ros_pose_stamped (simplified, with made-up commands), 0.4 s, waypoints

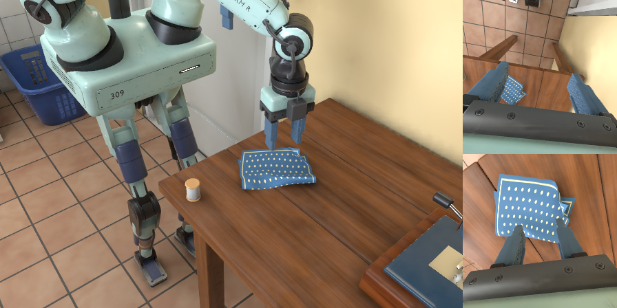R 456 76 80, 0 2 -100, 27 96 1, 49. L 216 168 243, 0 0 -100, 0 100 0, 94. Camera 906 -421 591, -60 48 -64, 62 78 0
right_pose: {position: {x: 0.4555, y: 0.0758, z: 0.0803}, orientation: {x: -0.138, y: -0.990, z: -0.007, w: 0.003}}
right_gripper: {position: 0.0488}
left_pose: {position: {x: 0.2157, y: 0.1683, z: 0.2430}, orientation: {x: 0.000, y: 1.000, z: 0.000, w: 0.000}}
left_gripper: {position: 0.0940}

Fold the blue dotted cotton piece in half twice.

right_pose: {position: {x: 0.4472, y: 0.0652, z: 0.0839}, orientation: {x: -0.260, y: -0.966, z: -0.005, w: 0.001}}
right_gripper: {position: 0.0489}
